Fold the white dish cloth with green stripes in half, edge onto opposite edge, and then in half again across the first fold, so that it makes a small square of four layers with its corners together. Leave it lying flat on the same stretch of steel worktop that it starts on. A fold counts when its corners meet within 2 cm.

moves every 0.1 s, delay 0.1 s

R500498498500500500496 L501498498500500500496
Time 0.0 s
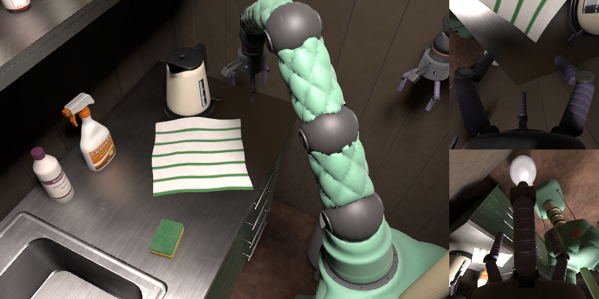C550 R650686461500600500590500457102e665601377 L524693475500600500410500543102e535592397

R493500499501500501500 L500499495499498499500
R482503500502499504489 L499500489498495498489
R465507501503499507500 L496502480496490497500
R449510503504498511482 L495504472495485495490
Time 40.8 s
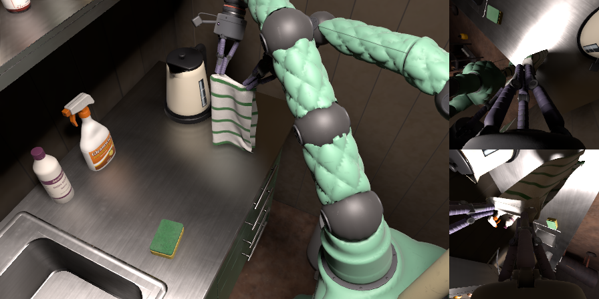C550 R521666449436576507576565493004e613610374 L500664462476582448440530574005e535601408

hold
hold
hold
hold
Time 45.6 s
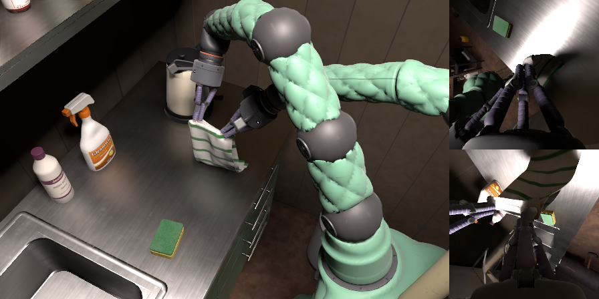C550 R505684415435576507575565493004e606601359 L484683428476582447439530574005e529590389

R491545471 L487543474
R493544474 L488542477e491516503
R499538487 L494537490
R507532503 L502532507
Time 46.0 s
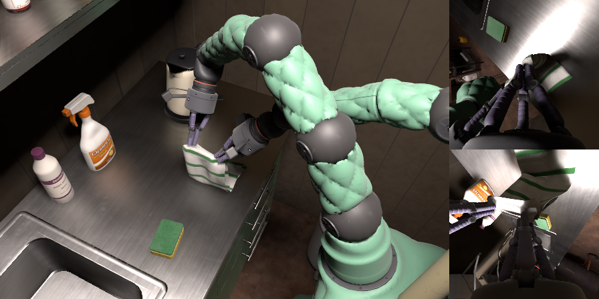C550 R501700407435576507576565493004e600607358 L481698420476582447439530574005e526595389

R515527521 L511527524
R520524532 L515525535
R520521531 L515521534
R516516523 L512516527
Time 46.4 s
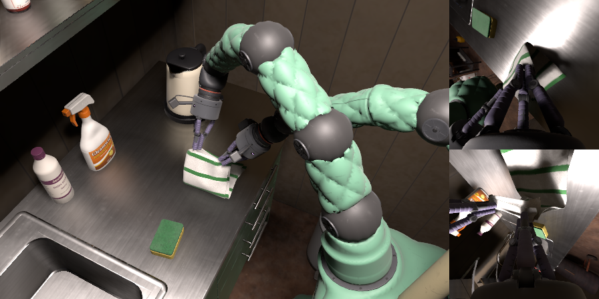C550 R506708417435576506575565493004e602614365 L485708430476581447439530574005e525602398

R510509511 L506508516
hold
hold
L499497501
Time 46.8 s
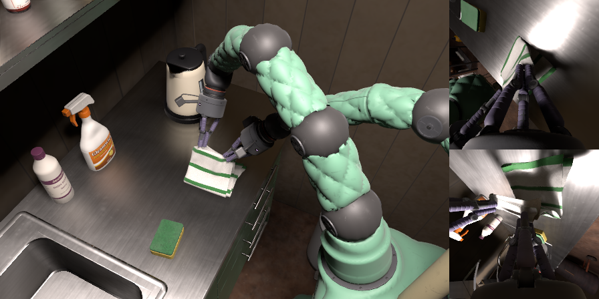C550 R508711421435576507575565493004e602616368 L487711434476582447440530574005e525605401

hold
hold
hold
R503500497
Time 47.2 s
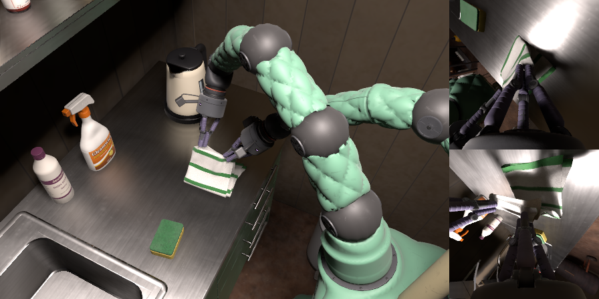C550 R508711421435576507576565493004e602616368 L487711434476582448440530574005e525605401

hold
R505503498 L500501501
R508508500 L502507503
R512517502 L505516506
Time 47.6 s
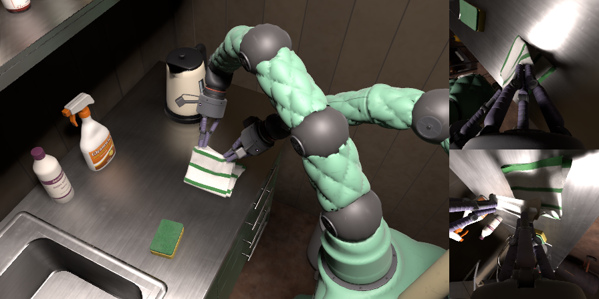C550 R508712421435576507576565493004e602616368 L488712434476582448439530574005e525605401

R515524505 L508524509501500501500
R516529506 L509529511
R514530506 L507529511
R511528503 L504526509
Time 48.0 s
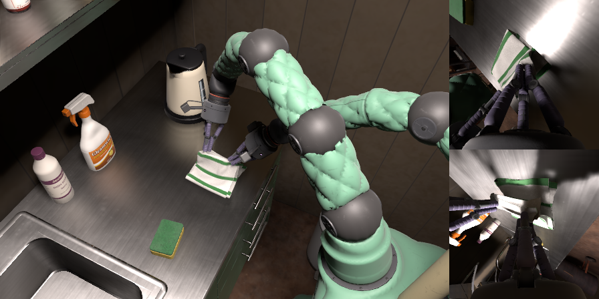C550 R512722424435576507575565493004e603622372 L491722437476581447439530573005e524612407

R507524500 L500522505
R505520496 L498517502
R503514494500499499538 L496512499502500501530
R503508494 L496506499
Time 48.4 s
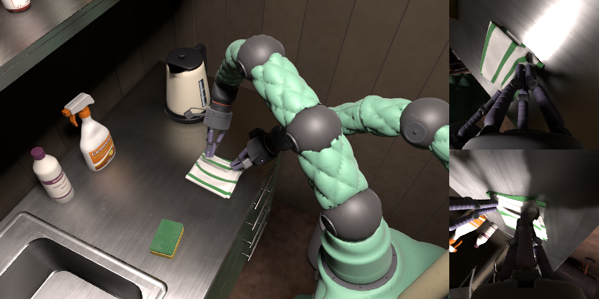C550 R513729425435576507575565493004e603627374 L492729438477582447439530573005e524617410

hold
R503502496499500499500 L498500500501501501500
R502499498
hold
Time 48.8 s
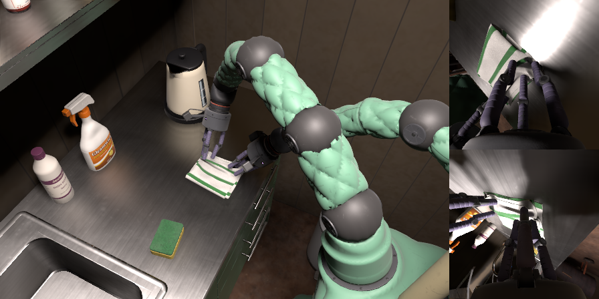C550 R513729425435576506576565493038e603628374 L491730438476582448439529574033e523618410

hold
hold
hold
hold
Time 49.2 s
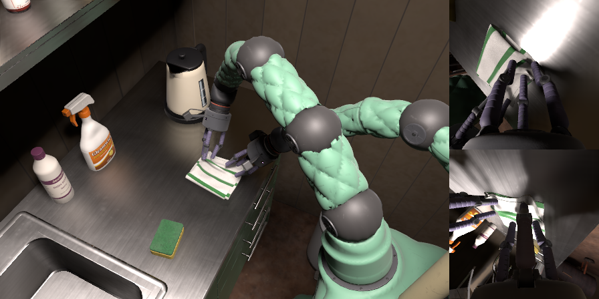C550 R513729425435576506576565493041e603628374 L491730438475582448439529574033e523618410

R504495497 L503494501
R508487496500500499506 L504485504500500500506
R513473496 L505471508
R517460496500500500539 L506458510501500500540
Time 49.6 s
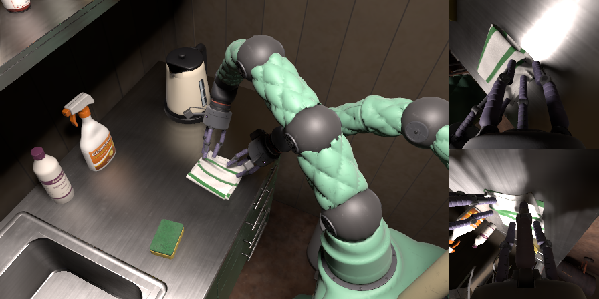C550 R515726424436577506576564493044e604624373 L492726440475582448439529574037e525616410

R520452495 L507450511501500500540
R522450494500500500540 L508448511500500500540
R520456494500500500527 L506455509500500500534
R515466495 L504465507
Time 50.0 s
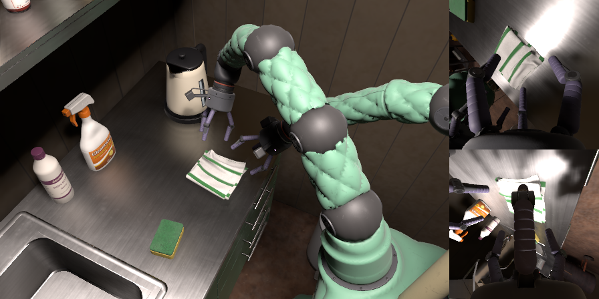C550 R523710423436576507576565493102e612611369 L494710444475582449440528574100e528608406

R509480496 L502478503
hold
hold
hold
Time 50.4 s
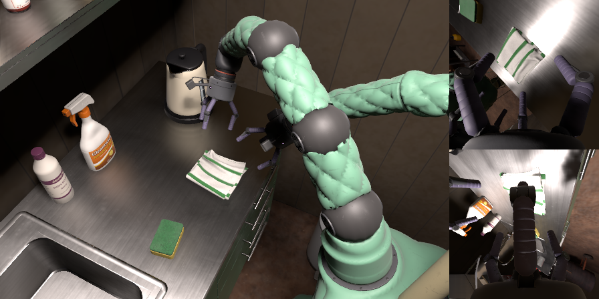C550 R525705422436576506576565493102e614607368 L494705445475582448439529574102e529606405

L501498499
R501498499500500500460
R501503504500500500460
R501510510500500500460
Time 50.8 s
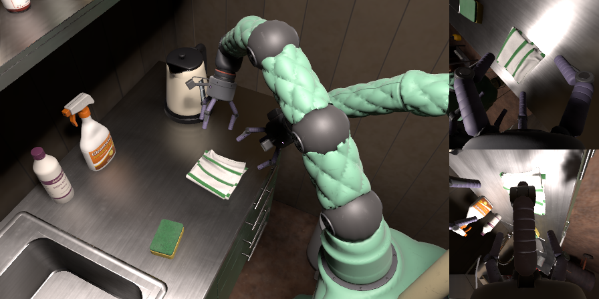C550 R525705423436576506576565493102e614607368 L495705445475582448439529574102e529606405

R502519517
R503525524
R504529527500500500460
R503530527500500500460
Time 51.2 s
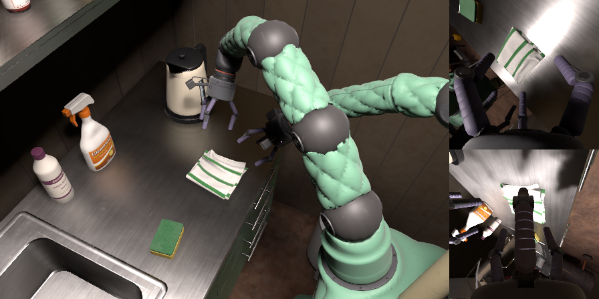C550 R525714431436577506576564493066e613616374 L494705445475582448439529574102e529606405

R501529523501500500460
R498526518501501500460
R495523509501501500465
R492520502
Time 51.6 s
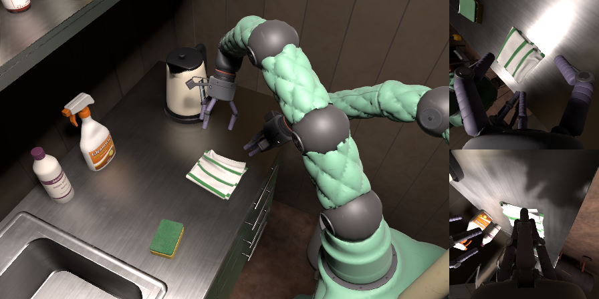C550 R525724438436577506576564492002e611626380 L494705445475582448439529574102e529606405

R491518497
R491516495
R493511494
R495507492
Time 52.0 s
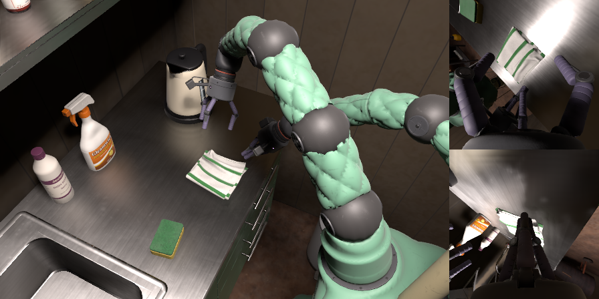C550 R521730437436577506576564493002e608631380 L494705445475582448439529574102e529606405

R497502490
R498500489
R499498491
R499498492
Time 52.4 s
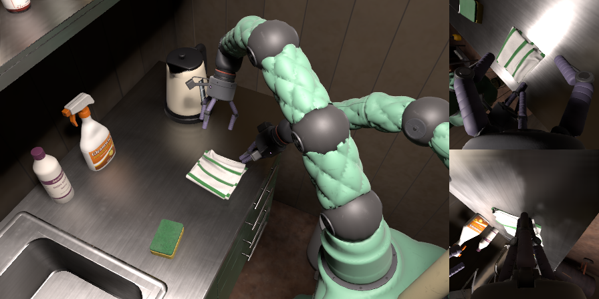C550 R520731434436577507576564493002e607631379 L494705445475582448439529574102e529606405

hold
R501498497
R503495500
R505491502500500500510
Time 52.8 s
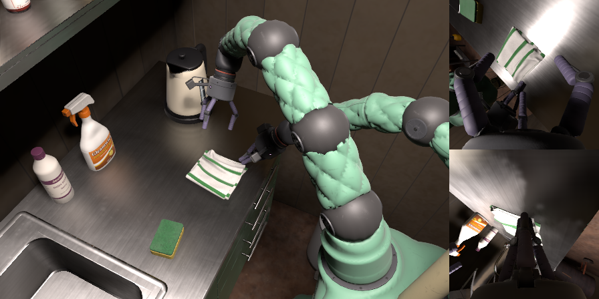C550 R520731433436577507576564493002e607630379 L494705445475582448439529574102e529606405

R508484503500500500507
R511476501500500500532
R514466497
R514459490500500500540
